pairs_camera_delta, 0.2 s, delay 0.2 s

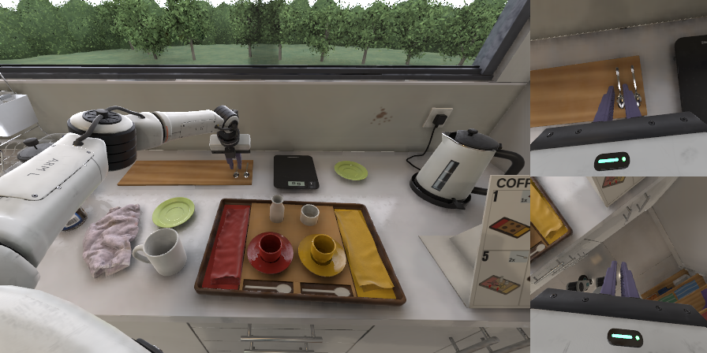R 383 285 247, 10 70 70, 72 43 -54, 10. L -116 -44 816, -1 45 89, 100 -2 2, 20. Base. Head 26 39. Camera 525, 0 -78 -63

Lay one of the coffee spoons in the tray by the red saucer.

R: position x=+0 y=+0 z=+0 | L: position x=+0 y=+4 z=+10 rotation rx=+0.1 ry=+0.0 rz=+0.0 | base forward=+0 left=+0 turn_left=+0.0
